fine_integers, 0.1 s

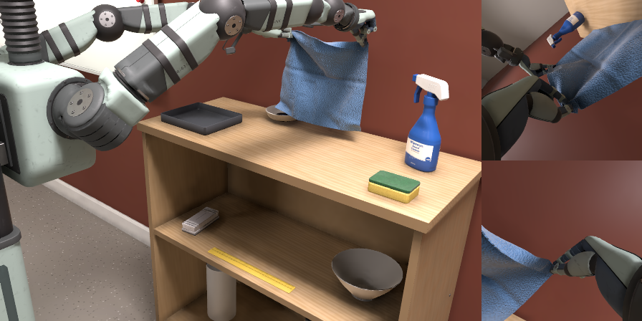R 761 -383 1165, 58 -4 -82, 81 -8 58, 0, tips 12 32 106, 14 43 105, 5 37 54, -8 35 48. L 732 -167 1158, 96 -9 -26, 9 100 -5, 0, tips 13 -32 103, 14 -44 104, 6 -37 53, -8 -36 47. Camera -395 -964 1361, 70 60 -39, 65 -76 1
76106,-38349,116454,19490,17745,5831,0,1208,3173,10629,1398,4300,10539,549,3736,5441,-825,3544,4834,73153,-16685,115756,468,18295,-1020,0,1338,-3231,10312,1402,-4422,10390,583,-3726,5251,-826,-3576,4702

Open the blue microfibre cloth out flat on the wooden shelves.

76095,-38344,116472,19489,17745,5830,48,1347,4630,10210,1577,3273,10119,551,3688,5487,-822,3522,4849,73144,-16689,115765,468,18295,-1022,0,1360,-3929,10076,1504,-3776,10134,578,-3731,5249,-826,-3585,4765
